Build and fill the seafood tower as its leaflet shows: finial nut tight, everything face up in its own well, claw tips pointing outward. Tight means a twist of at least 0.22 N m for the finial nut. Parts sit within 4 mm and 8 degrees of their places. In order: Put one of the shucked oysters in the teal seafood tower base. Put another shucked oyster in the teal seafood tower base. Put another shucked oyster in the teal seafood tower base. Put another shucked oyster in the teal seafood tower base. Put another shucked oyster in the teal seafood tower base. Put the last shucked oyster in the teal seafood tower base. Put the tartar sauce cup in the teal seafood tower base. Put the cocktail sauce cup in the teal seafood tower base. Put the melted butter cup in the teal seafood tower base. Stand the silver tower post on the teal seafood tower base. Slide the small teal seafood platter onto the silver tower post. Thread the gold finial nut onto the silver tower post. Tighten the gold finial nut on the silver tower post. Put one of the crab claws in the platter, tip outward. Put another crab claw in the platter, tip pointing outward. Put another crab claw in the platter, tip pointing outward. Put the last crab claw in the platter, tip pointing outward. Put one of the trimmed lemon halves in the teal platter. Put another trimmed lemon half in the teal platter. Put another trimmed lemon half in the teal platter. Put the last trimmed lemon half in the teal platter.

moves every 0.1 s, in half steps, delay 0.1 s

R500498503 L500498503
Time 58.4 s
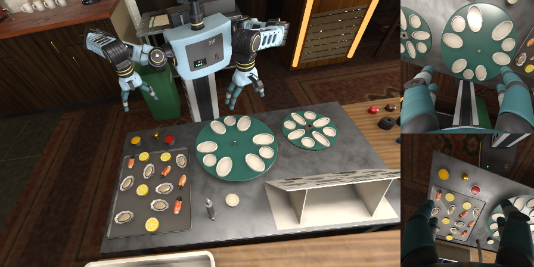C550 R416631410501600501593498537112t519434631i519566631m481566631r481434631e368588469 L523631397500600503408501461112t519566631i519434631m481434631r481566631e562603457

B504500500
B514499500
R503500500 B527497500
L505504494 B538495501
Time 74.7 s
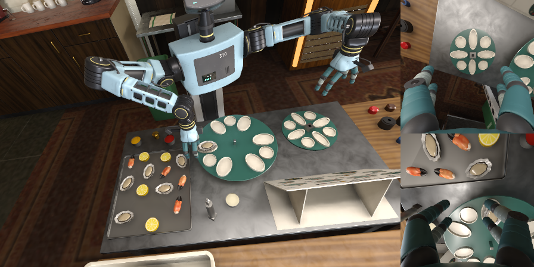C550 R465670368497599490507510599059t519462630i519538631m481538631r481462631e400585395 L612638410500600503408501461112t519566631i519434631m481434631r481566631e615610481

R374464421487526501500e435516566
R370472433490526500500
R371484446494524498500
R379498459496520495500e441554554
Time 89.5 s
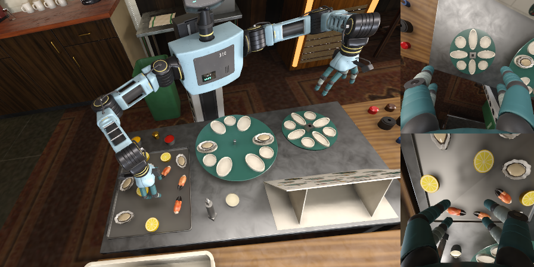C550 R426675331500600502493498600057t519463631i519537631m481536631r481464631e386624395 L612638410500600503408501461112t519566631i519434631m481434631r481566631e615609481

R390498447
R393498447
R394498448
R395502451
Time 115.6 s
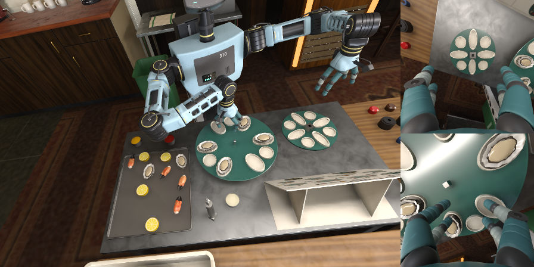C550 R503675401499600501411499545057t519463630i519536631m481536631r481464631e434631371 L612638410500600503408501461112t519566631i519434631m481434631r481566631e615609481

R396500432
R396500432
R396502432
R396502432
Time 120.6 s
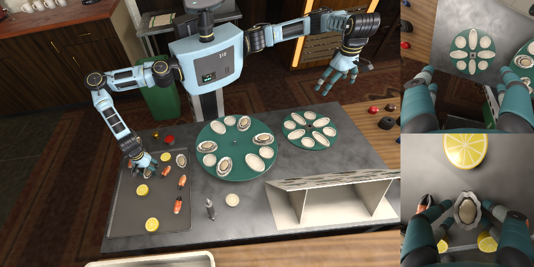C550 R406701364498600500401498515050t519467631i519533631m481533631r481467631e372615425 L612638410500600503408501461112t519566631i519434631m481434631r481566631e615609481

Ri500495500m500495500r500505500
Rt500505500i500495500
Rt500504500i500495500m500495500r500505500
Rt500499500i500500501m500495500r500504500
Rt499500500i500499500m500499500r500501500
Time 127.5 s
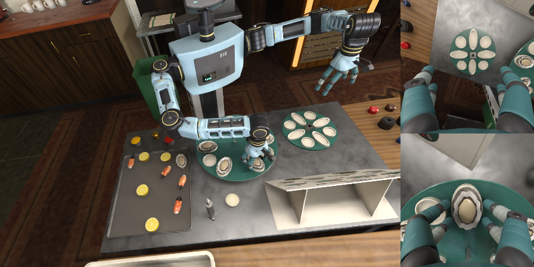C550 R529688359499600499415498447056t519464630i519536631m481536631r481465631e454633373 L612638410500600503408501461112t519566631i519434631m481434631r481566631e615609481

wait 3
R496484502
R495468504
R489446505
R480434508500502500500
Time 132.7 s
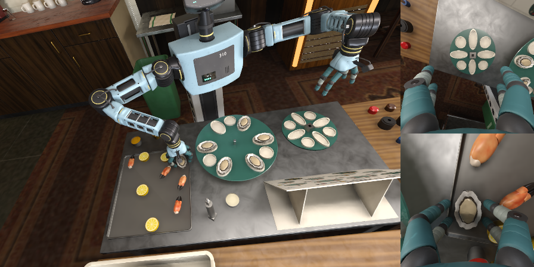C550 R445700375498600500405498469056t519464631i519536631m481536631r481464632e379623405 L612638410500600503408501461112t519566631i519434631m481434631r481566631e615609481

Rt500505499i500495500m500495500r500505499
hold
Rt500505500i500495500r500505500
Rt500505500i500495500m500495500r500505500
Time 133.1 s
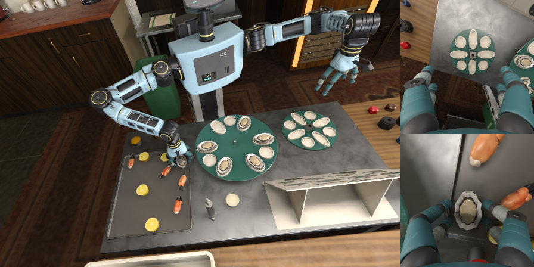C550 R445700375498600499405498469050t519467631i519533631m481533631r481466631e379624405 L612638410500600503408501461112t519566631i519434631m481434631r481566631e615609481

R499498502t500505500i500495500m500495500r500505500
Rt500505500i500495500r500505500
Rt500504500i500495500m500495500r500505500
Rt500499500i500501500m500501500r500501500
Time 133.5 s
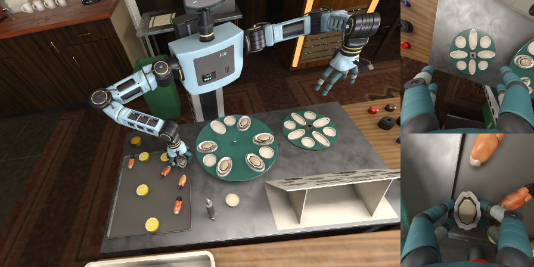C550 R445700375498600499405498469041t519472631i519529631m481528631r481472631e379623405 L612638410500600503408501461112t519566631i519434631m481434631r481566631e615609481

Rt500504499i500494499m500494499r500506499
Rt500508498i500487497m500488497r500512497
Rt500512497i500481495m500482495r500517495
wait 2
R499492502m500484496
R499480502
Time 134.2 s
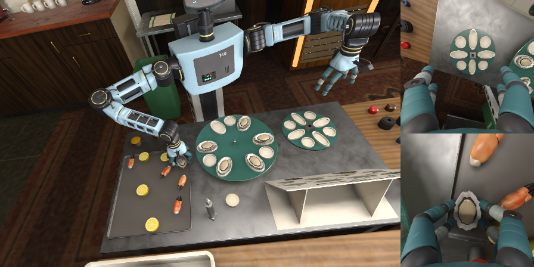C550 R445700375498600499405498469038t519473630i519527631m481527631r481473631e379623405 L612638410500600503408501461112t519566631i519434631m481434631r481566631e615609481

R499462502i500483495
R500446500
R503424502
R511410505
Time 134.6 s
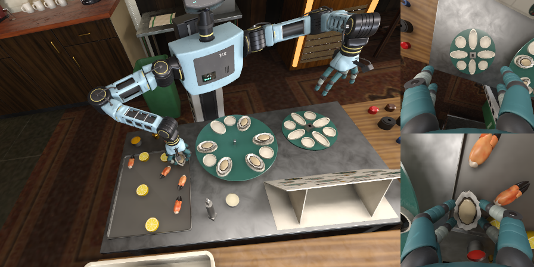C550 R445694375498600499405498469038t519473630i519527631m481527631r481473631e379622406 L612638410500600503408501461112t519566631i519434631m481434631r481566631e615609481

R538414515500496500500
R568428525500492500500
R594446534500488500500e557520415
R608460539500486500500
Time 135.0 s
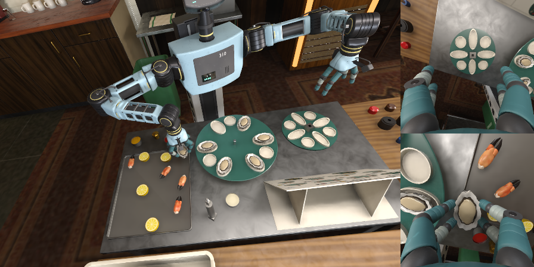C550 R452680377499600499406498467038t519473630i519527631m481527631r481473631e380622403 L612638410500600503408501461112t519566631i519434631m481434631r481566631e615609481

R612470544500486500500
R607478553500486500500
R598484569501486498500
R588488583501484498500
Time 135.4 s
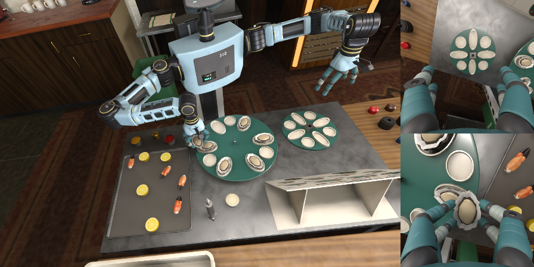C550 R471675384498600499409498459038t519473630i519527631m481527631r481473631e394626387 L612638410500600503408501461112t519566631i519434631m481434631r481566631e615609481

R578494596501484498500e605514440
R569498602501486498500
R565504604501486498500
R560512601501486498500
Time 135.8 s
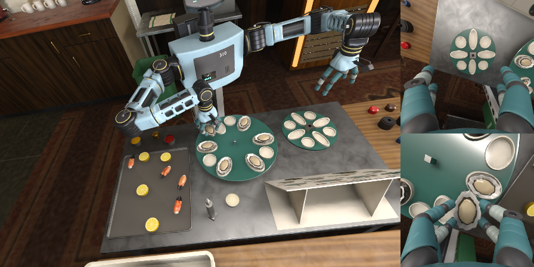C550 R484674400498600498412498452038t519473630i519527631m481527631r481473631e412628376 L612638410500600503408501461112t519566631i519434631m481434631r481566631e615609481

R549532582
R533552556501494498500
R517560532501496498500
R505556516
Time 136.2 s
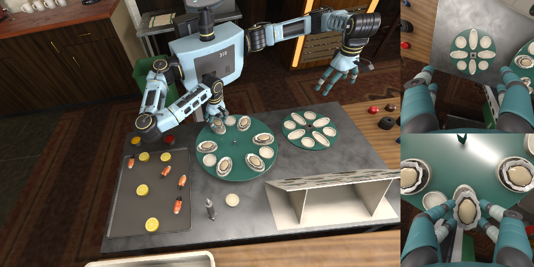C550 R492680412498600498415498447038t519473630i519527631m481527631r481473631e429633372 L612638410500600503408501461112t519566631i519434631m481434631r481566631e615609481

R500540507
R498526503
hold
hold
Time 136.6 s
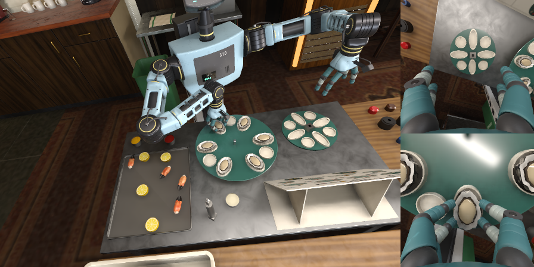C550 R493687414499600499416498446038t519473630i519527631m481527631r481473631e431637373 L612638410500600503408501461112t519566631i519434631m481434631r481566631e615609481

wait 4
R496500502
hold
hold
hold
R496500502
Rt500507499i500487497m500488497r500512497
R494500501t500502499i500496499m500496499r500504499
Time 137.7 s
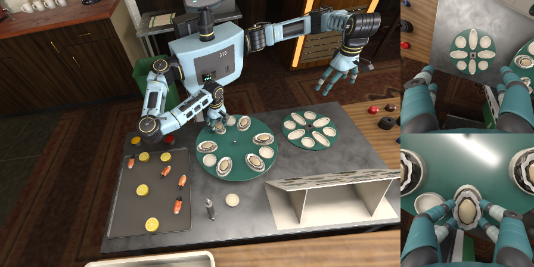C550 R493688414499600499416498446038t519473630i519527631m481527631r481473631e430637373 L612638410500600503408501461112t519566631i519434631m481434631r481566631e615609481

Rt500499500i500501500m500501500r500499500
R496498502t500497500i500503500m500503500r500497500
Rt500495500i500505500m500505500r500495500
Rt500491500i500509500m500509500r500491500
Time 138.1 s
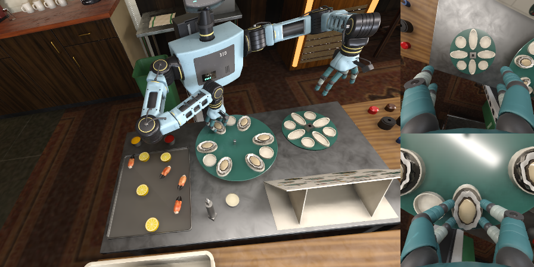C550 R492688414499600499416498446042t519471630i519529631m481529631r481471631e430637373 L612638410500600503408501461112t519566631i519434631m481434631r481566631e615609481

Rt500493500i500507500
Rm500505500r500495500
hold
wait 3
R499484502
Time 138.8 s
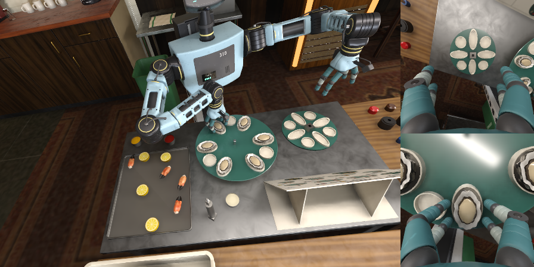C550 R492687414499600499416498446057t519463630i519537631m481536631r481464631e430637373 L612638410500600503408501461112t519566631i519434631m481434631r481566631e615609481

R499468502
R500446493500502500500
R502436477500506500500
R504444446500516500500
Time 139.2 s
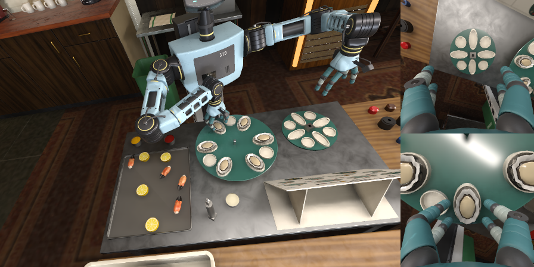C550 R492682413499600499415499447057t519463630i519537631m481536631r481464631e430635372 L612638410500600503408501461112t519566631i519434631m481434631r481566631e615609481

R507462419500524500500m500501500r500499500
R508482397500528500500
R508494387500530500500i500501500
R508500383500532500500
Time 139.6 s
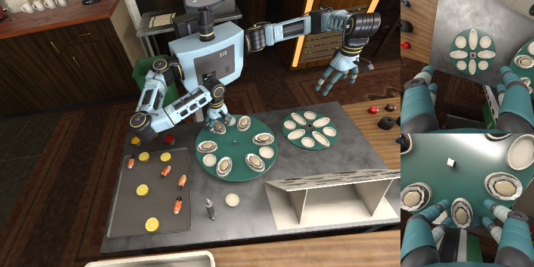C550 R494676400499600500409499458057t519463630i519537631m481537631r481463631e426631372 L612638410500600503408501461112t519566631i519434631m481434631r481566631e615609481

R508500380497532500500
R506500379497532500500
R505500378497532500500t499499500m500501500r500499500
R505500380498532499500
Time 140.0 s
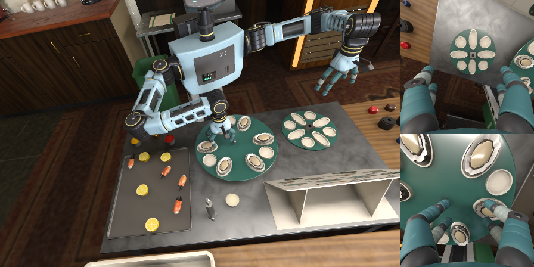C550 R496676380498600500403498475058t519463630i519537631m481537631r481463631e422630373 L612638410500600503408501461112t519566631i519434631m481434631r481566631e615609481

R506500383498532499500i500501500
R507502384498532499500
R509502385497532500500t500499500m500501500r500499500
R510502384496532499500
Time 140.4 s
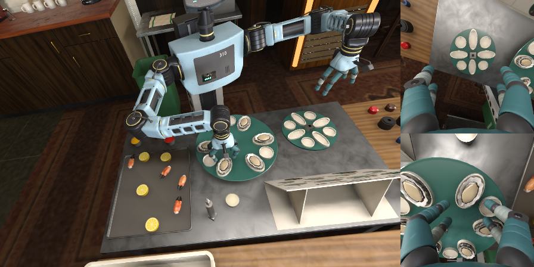C550 R497676360498600501400498494059t518463630i519538631m481537631r481462631e423629373 L612638410500600503408501461112t519566631i519434631m481434631r481566631e615609482

R511500382496532499500
R511498379496532499500
R510498381497532500500i500501500m500501500r500499500
R508506387497530500500
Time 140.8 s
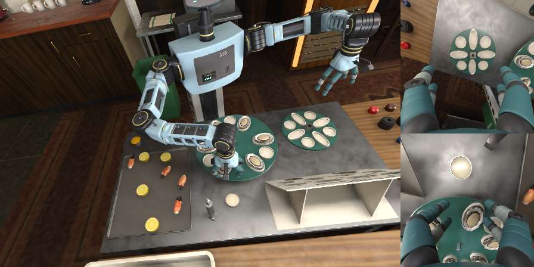C550 R499676340498600501401498512060t518462630i519538631m481538631r481462631e430628371 L612638410500600503408501461112t519566631i519434631m481434631r481566631e615609482

R506518400496528499500
R504534429496520499500
R501546458
R500548483
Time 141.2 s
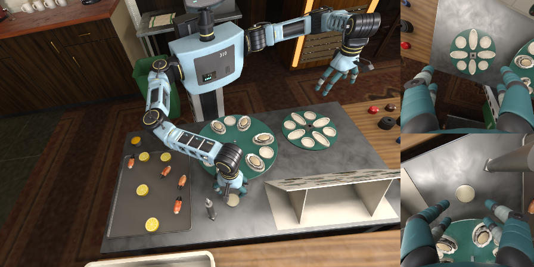C550 R501679325498600502404498527060t518462630i519538631m481539631r481461631e440627370 L612638410500600503408501461112t519566631i519434631m481434631r481566631e615609482

R499542494
R500526500
hold
hold
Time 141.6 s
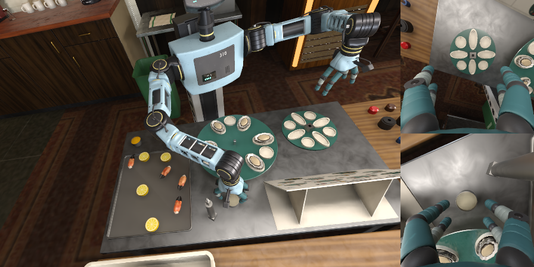C550 R501685323498600501404498528060t518462630i519539631m481539631r481461631e442630371 L612638410500600503408501461112t519566631i519434631m481434631r481566631e615609482

hold
hold
R498506503
R498514503
R499528502
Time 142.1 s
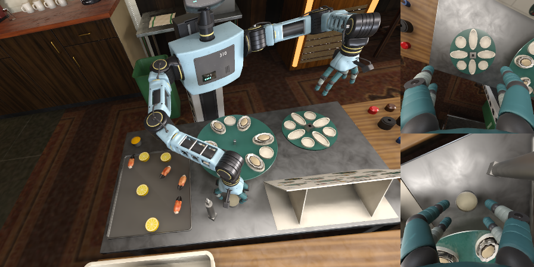C550 R501686324498600500404498528060t518462630i519539631m481539631r481461631e442630371 L612638410500600503408501461112t519566631i519434631m481434631r481566631e615609482

R499538502
R500544500
R499548502
R500544503
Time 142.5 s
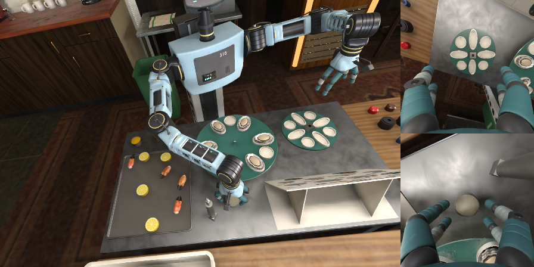C550 R501693323498600500404498528060t518462630i519539631m481539631r481461631e443632371 L612638410500600503408501461112t519566631i519434631m481434631r481566631e615609482

R499538502
R499528502
R499518502
R499508502
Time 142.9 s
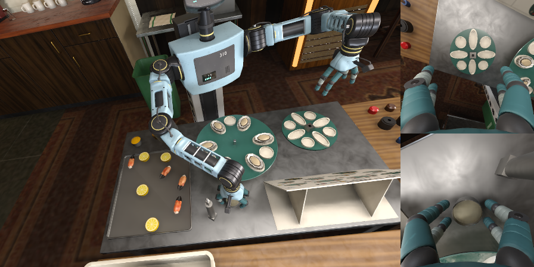C550 R501699324498600500404498528060t518462630i519539631m481539631r481461631e444635372 L612638410500600503408501461112t519566631i519434631m481434631r481566631e615609482

hold
hold
R496500502t500505500i500495500m500495500r500505500
hold
Rt500505500i500495500r500505500
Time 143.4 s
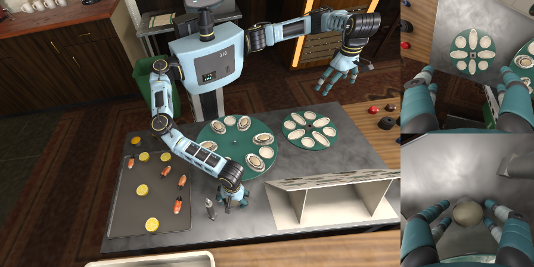C550 R501700324498600500404498528059t518462630i519538631m481538631r481462631e444636372 L612638410500600503408501461112t519566631i519434631m481434631r481566631e615609482

Rt500505500i500495500m500495500r500505500
R499498502t500505500i500495500m500495500r500505500
Ri500495500m500495500r500505500
Rt500504500i500495500m500495500r500505500
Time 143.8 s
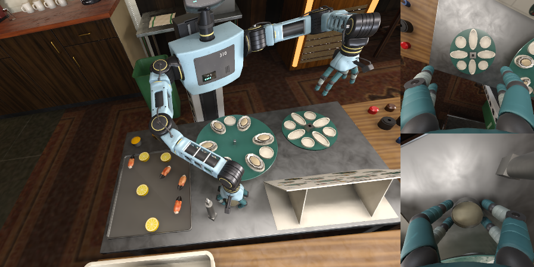C550 R501700324498600500404498528047t518469631i519532631m481532631r481468631e444636372 L612638410500600503408501461112t519566631i519434631m481434631r481566631e615609482

Rt500504500i500495500m500495500r500505500
Ri500495500m500495500r500505500
Rt500500501i500499500m500499500r500501500
Rt500504499i500492498m500492498r500508498
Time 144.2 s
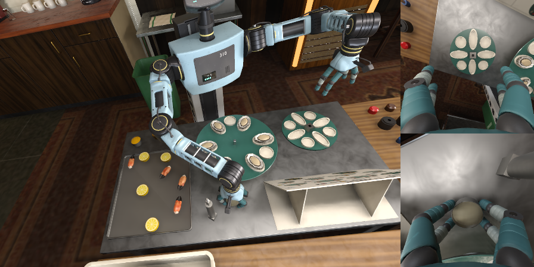C550 R501700324498600500404498528041t518472631i519529631m481529631r481472631e444636372 L612638410500600503408501461112t519566631i519434631m481434631r481566631e615609482

Rt500510498i500484496m500484496r500515496
Rt500514496i500479494m500480494r500520494
hold
hold
hold
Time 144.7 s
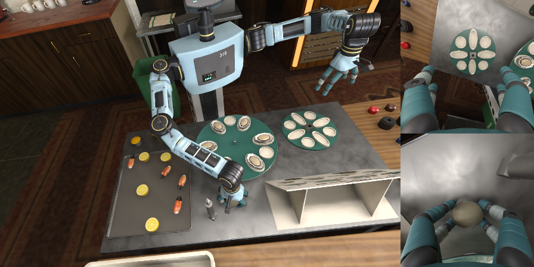C550 R501700323498600500404498528037t519474630i519527631m481527631r481474631e444636372 L612638410500600503408501461112t519566631i519434631m481434631r481566631e615609482

R497492500
R497484500
R497468500
R499452502
R499434502
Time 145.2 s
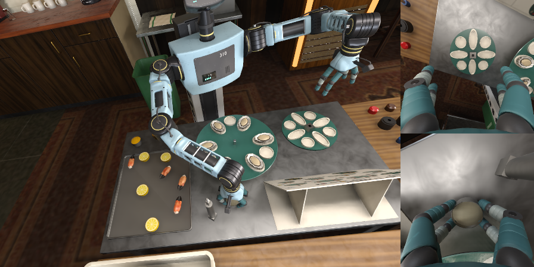C550 R501697323498600500404498528037t519474630i519527631m481527631r481474631e443634372 L612638410500600503408501461112t519566631i519434631m481434631r481566631e615609482

R499422504
R497410508
R492408519500498500500
R482420539500492500500
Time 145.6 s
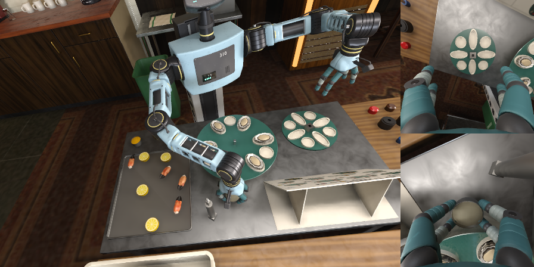C550 R502686324498600500404499528037t519474630i519527631m481527631r481474631e442630371 L612638410500600503408501461112t519566631i519434631m481434631r481566631e615609482

R471440563502486501500
R464462580502480501500
R461476588502474501500
R463488585503468500500
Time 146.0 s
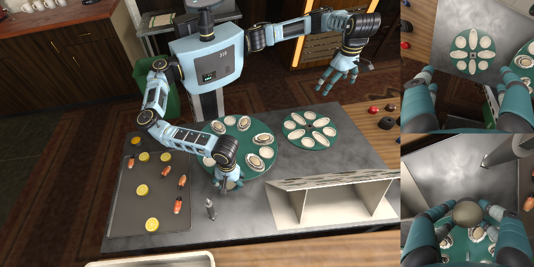C550 R498675332498600499402499521037t519474630i519527631m481527631r481474630e433627371 L612638410500600503408501461112t519566631i519434631m481434631r481566631e615609482

R464494577503464500500
R465498569503462500500
R468498561502462501500
R469498557503462502500
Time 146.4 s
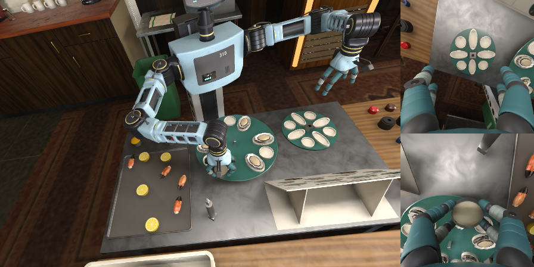C550 R492673344499600499400499502037t519474630i519527631m481527631r481474630e422627372 L612638410500600503408501461112t519566631i519434631m481434631r481566631e615609482

R473498554503462502500
R474500553502460501500
R474500553503460500500
R472500552503460500500
